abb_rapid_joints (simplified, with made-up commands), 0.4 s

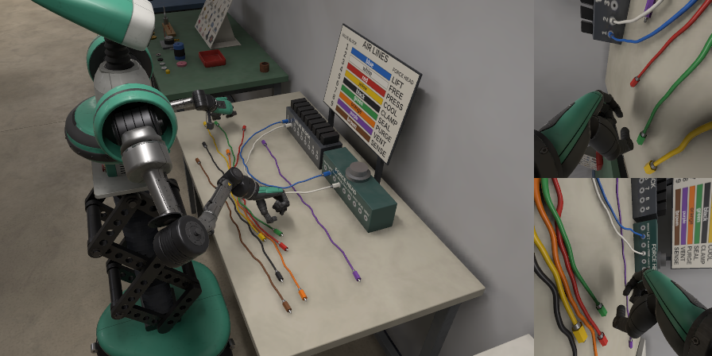R joints 9 60 -49 129 -10 -67 28, 393 -240 47, 31 -53 -79, 85 52 -2, 10, tips 18 29 106, 18 65 108, 7 44 74, -10 40 66, -21 39 60. L joints -18 28 7 119 -12 -61 1, 398 439 48, 4 64 -77, -100 4 -2, 11, tips 18 -29 106, 18 -65 108, 7 -43 74, -10 -41 66, -21 -39 60. Torso joints 321. Base. Camera 6 -1169 982, 27 74 -61, 94 -35 0
T_ROB_R: MoveAbsJ [9.3,59.8,-49.3,128.8,-9.6,-66.8,27.5], v10, fine, tool0;
T_ROB_R: g_MoveTo 10.2;
T_ROB_R: Set_thumb [17.7,29.2,106.3];
T_ROB_R: Set_index [17.7,64.8,107.6];
T_ROB_R: Set_middle [6.5,44.0,73.8];
T_ROB_R: Set_ring [-9.6,40.3,66.0];
T_ROB_R: Set_little [-21.3,39.3,59.7];
T_ROB_L: MoveAbsJ [-18.4,27.6,6.6,118.6,-12.2,-61.0,0.5], v10, fine, tool0;
T_ROB_L: g_MoveTo 10.7;
T_ROB_L: Set_thumb [17.7,-28.7,106.3];
T_ROB_L: Set_index [17.5,-65.2,107.9];
T_ROB_L: Set_middle [6.5,-43.4,74.4];
T_ROB_L: Set_ring [-10.1,-40.6,65.8];
T_ROB_L: Set_little [-21.3,-39.3,59.5];
Set_torso [320.6];
Set_base [0.0,0.0,0.0];

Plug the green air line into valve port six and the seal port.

T_ROB_R: MoveAbsJ [5.5,62.9,-46.0,131.3,-5.3,-68.1,35.3], v80, fine, tool0;
T_ROB_R: g_MoveTo 10.1;
T_ROB_R: Set_thumb [17.6,28.8,106.2];
T_ROB_R: Set_index [17.8,65.3,107.4];
T_ROB_R: Set_middle [6.5,44.1,73.6];
T_ROB_R: Set_ring [-9.7,40.8,65.9];
T_ROB_R: Set_little [-20.9,39.4,59.1];
T_ROB_L: MoveAbsJ [-18.6,23.6,13.1,118.4,-7.3,-66.1,4.9], v100, fine, tool0;
T_ROB_L: Set_thumb [17.9,-28.4,106.6];
T_ROB_L: Set_index [17.5,-65.1,107.6];
T_ROB_L: Set_middle [6.5,-43.8,73.9];
T_ROB_L: Set_ring [-10.3,-40.6,65.3];
T_ROB_L: Set_little [-20.6,-39.5,59.6];
